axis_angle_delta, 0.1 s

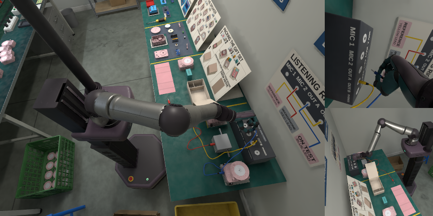R 757 -24 184, 57 -69 -44, 79 60 10, 0, tips 20 36 106, 19 54 108, 6 45 62, -11 43 56, -22 42 51. Base. Camera 402 -338 997, -12 49 -87, 99 4 -11

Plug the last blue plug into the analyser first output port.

position: 0.0 0.0 -0.1; rotation: -0.85 0.52 0.10 2.4; thumb: 0.1 0.8 -0.4; index: 0.2 -1.0 -0.7; ring: 0.0 0.0 0.0; little: 0.1 0.0 0.0
